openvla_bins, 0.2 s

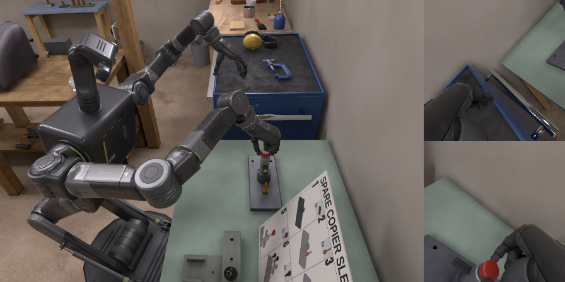R 176 36 960, 6 77 64, 100 0 -10, 16, tips 16 25 124, 15 67 125, 6 45 69, -10 42 62, -21 41 55. L 70 -270 1195, 5 77 64, -95 -15 26, 96, tips 15 12 123, 21 -106 124, 4 -106 125, -13 -107 122, -28 -104 102. Base. Camera 1617, -6 -77 -64

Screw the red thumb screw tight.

128 128 128 128 128 128 56 125 127 128 130 130 128 128 128 128 128 128 128 128 128 128 128 128 128 128 128 128 255 128 128 128 128 128 128 128 128 128 128 128 128 128 128 128 128 128 128
